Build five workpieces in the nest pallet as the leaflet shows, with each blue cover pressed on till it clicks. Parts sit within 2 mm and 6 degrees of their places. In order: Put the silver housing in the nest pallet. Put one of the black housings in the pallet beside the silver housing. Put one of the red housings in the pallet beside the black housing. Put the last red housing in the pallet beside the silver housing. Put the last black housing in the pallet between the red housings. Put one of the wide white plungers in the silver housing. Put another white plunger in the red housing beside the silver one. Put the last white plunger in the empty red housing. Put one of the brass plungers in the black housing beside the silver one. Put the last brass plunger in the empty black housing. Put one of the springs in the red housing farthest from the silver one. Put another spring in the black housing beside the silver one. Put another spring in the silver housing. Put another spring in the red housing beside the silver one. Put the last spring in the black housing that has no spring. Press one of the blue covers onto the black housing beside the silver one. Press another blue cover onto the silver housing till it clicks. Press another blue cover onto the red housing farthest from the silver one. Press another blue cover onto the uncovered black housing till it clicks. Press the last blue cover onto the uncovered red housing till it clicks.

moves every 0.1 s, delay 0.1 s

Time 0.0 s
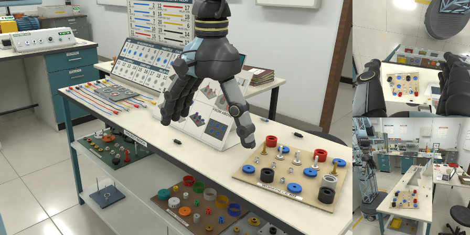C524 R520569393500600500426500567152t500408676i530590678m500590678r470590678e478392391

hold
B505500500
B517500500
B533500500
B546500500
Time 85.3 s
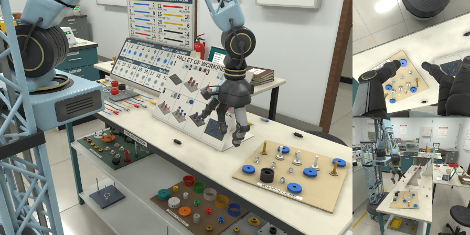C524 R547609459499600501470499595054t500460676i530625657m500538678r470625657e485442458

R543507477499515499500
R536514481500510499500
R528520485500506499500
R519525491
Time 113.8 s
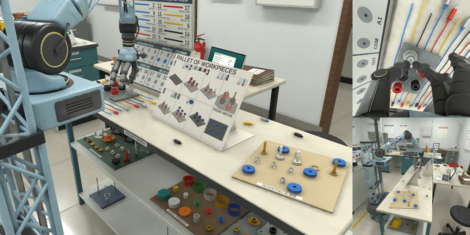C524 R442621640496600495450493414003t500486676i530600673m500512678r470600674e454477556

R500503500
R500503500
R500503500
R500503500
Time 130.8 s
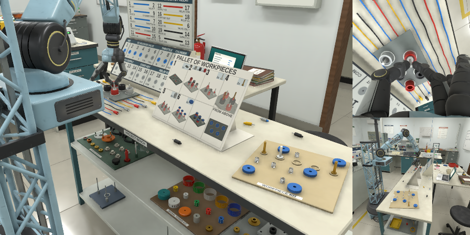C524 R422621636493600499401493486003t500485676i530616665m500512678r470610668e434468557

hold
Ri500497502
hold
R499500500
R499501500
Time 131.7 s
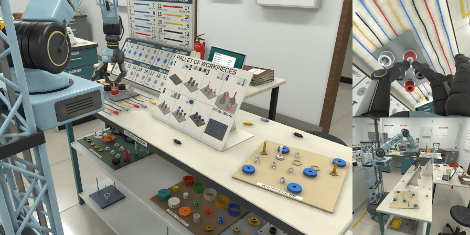C524 R422622636493600499401493486003t500485676i530611667m500512678r470610668e434469557

R500504500
R500504500
R500504500
R501505500
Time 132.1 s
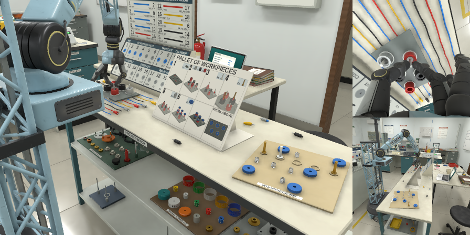C524 R422624636493600499401493486003t500485676i530611667m500512678r470610668e434470558

R501505500
R500504499
hold
R500501500
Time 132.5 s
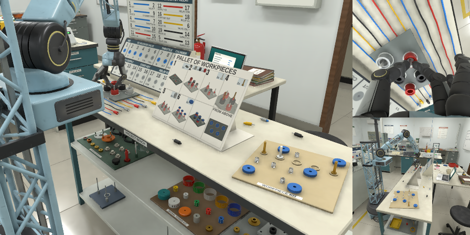C524 R422626636493600499401493486003t500485676i530611667m500512678r470610668e434471559

hold
hold
R500500499
hold
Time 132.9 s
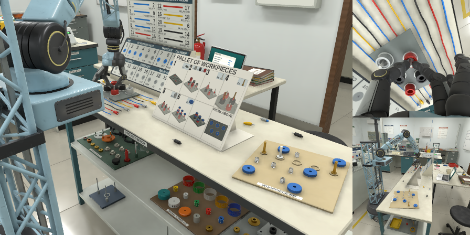C524 R422626636493600499401493486003t500485676i530611667m500512678r470610668e434471559

hold
Rm500496499
Rt500501500m500499500
Rt500499500m500501500
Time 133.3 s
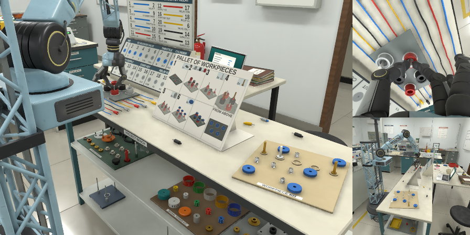C524 R422626636493600499401493486003t500485676i530611667m500512678r470610668e434471559

hold
Rt500499500
Rt500498500m500501500
Rt500496500m500503500
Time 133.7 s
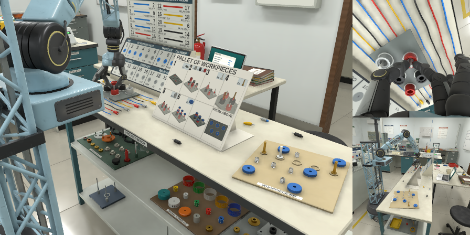C524 R422626636493600499401493486006t500484676i530611667m500514679r470610668e434471559

Rt500492500i500504497m500507500r500505497
Rt500491499i500509494r500510493
Rt500492499i500511492r500511492
Rt500498500i500509493r500509493
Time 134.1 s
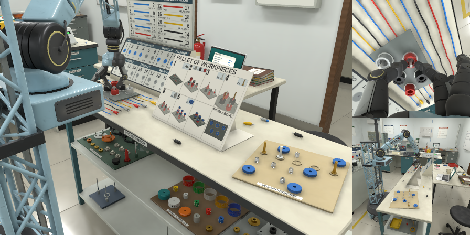C524 R422626636493600499401493486019t500477676i530617663m500520679r470616664e434471559

Rt500501500i500505496r500506495
Ri500503497m500500499
Rr500502498
hold
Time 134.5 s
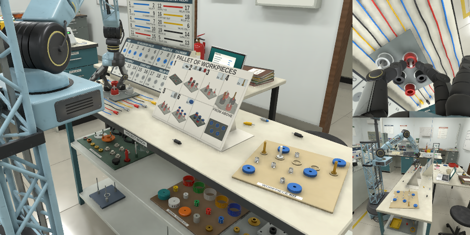C524 R422626636493600499401493486020t500476676i530623658m500520678r470623658e434471559

Rr500501499
hold
R500499500
R500497500
R500494500
R501488499
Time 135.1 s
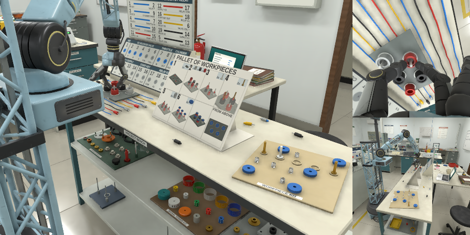C524 R422626636493600499401493486020t500477676i530624657m500520678r470624657e434471559

R501482498
R502476496
R503472493
R509472484
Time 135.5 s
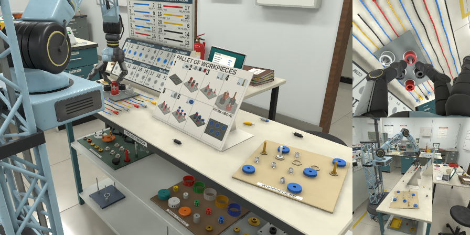C524 R423619636493600499401493486020t500477676i530624657m500520678r470624657e434466556

R517476473e505474476
R525484461
R529490453
R535495447
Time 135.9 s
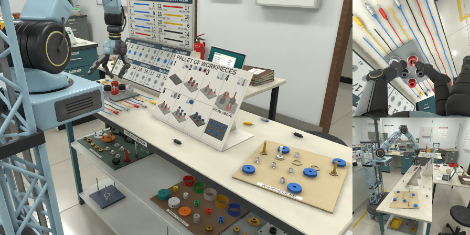C524 R429609625493600500401493486020t500477676i530624657m500520678r470624657e436456546

R538496443m500501500
R539498438
R540499436
R542499433e518482463
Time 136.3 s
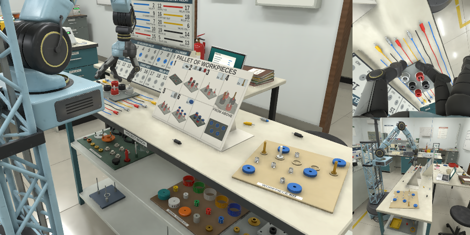C524 R444607602493600500401493486020t500477676i530624657m500521678r470624657e445446531

R544498432e516483462
R544498434499503500500
R544499437499506500500
R544500438499509500500
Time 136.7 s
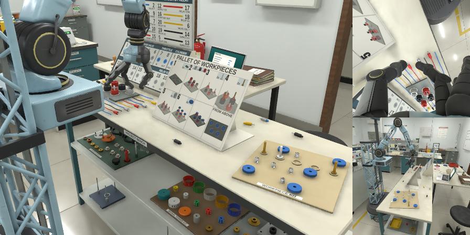C524 R462607574493600500401493488021t500477676i530624657m500521678r470624657e453439515

R543499437499512500500
R542499437499514500500
R542500437499516500500t500499500m500501500
R542501437499518500500e512495469
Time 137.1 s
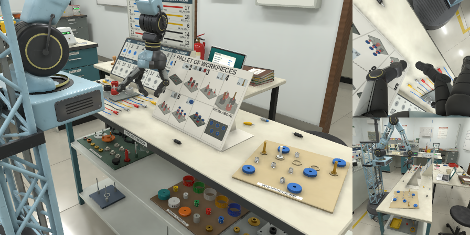C524 R480606547492600501400492504021t500477676i530624657m500521678r470624657e460435499

R543501435499519500500e511496469
R542500435499520499500
R543500436499521499500t500499500
R544500438499521500500
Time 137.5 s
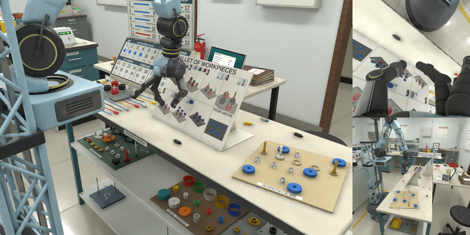C524 R498607520493600503405492531022t500476676i530624657m500522678r470624657e466433485

R545500438500521500500
R545500436499522500500
R545499435499523499500e513505474
R547499437499522499500e515507476
